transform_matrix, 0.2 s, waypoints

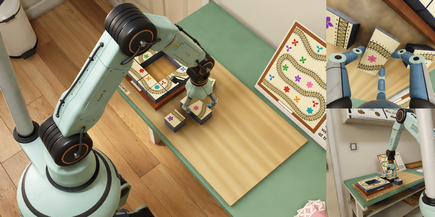R 441 -34 49, 0 0 -100, 100 4 0, 61, tips 0 -47 147, 27 20 145, -29 20 145. Base. Camera -105 -651 1345, 28 45 -85, 78 -62 -7
matrix: -0.040 0.999 -0.002 0.441 0.999 0.040 0.003 -0.034 0.003 -0.002 -1.000 0.049; gripper: 0.061; thumb: 0.000 -0.047 0.147; index: 0.027 0.020 0.145; middle: -0.029 0.020 0.145
base: 0.000 0.000 0.000

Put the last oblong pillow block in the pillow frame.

gripper: 0.045; thumb: 0.000 -0.032 0.145; index: 0.023 0.008 0.143; middle: -0.026 0.010 0.144
